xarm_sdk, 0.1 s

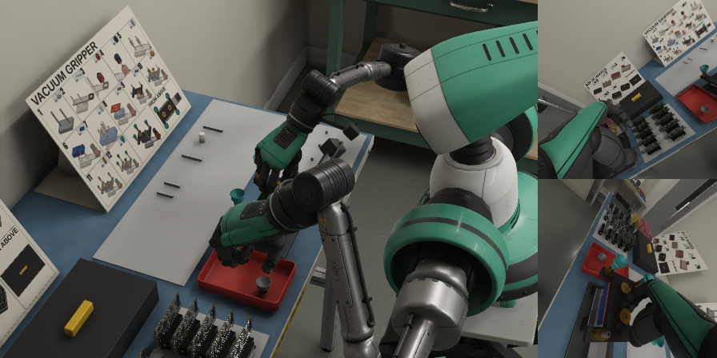R 437 -16 110, 16 -7 -99, 38 93 -1, 23, tips 15 28 124, 24 66 126, 7 66 126, -10 40 66, -22 39 60. L 321 400 350, 0 0 -100, -100 0 0, 34, tips 15 -23 124, 24 -71 125, 7 -71 125, -10 -40 66, -21 -39 60. Base. Camera 28 1088 1169, 27 -70 -66, -93 -36 0
right.set_servo_cartesian([436.6, -15.8, 110.5, -179.4, 9.9, 158.0])
right.set_gripper_position(205)
right.move_thumb(15.1, 27.7, 124.2)
right.move_index(24.3, 65.5, 125.8)
right.move_middle(6.7, 66.2, 125.9)
right.move_ring(-10.3, 39.9, 65.9)
right.move_little(-21.7, 39.0, 60.0)
left.set_servo_cartesian([321.0, 400.2, 349.7, 180.0, 0.0, -90.1])
left.set_gripper_position(297)
left.move_thumb(15.0, -22.6, 124.4)
left.move_index(23.6, -71.0, 125.2)
left.move_middle(6.5, -71.3, 125.1)
left.move_ring(-9.9, -40.2, 65.9)
left.move_little(-21.0, -39.1, 60.0)
base.move(0.0, 0.0, 0.0)

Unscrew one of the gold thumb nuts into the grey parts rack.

right.set_servo_cartesian([437.5, -16.8, 109.9, -179.7, 9.7, 182.3])
right.set_gripper_position(44)
right.move_thumb(16.2, 41.6, 120.6)
right.move_index(22.2, 57.3, 123.6)
right.move_middle(5.6, 58.0, 122.8)
right.move_ring(-10.3, 39.9, 63.0)
right.move_little(-20.7, 39.0, 58.0)
left.set_servo_cartesian([321.1, 400.0, 349.5, 180.0, 0.0, -90.1])
left.set_gripper_position(296)
left.move_thumb(15.1, -22.4, 124.4)
left.move_index(23.8, -70.9, 125.7)
left.move_middle(6.6, -71.2, 125.4)
left.move_ring(-10.8, -40.4, 66.3)
left.move_little(-20.7, -39.1, 60.0)
base.move(0.0, 0.1, 0.0)
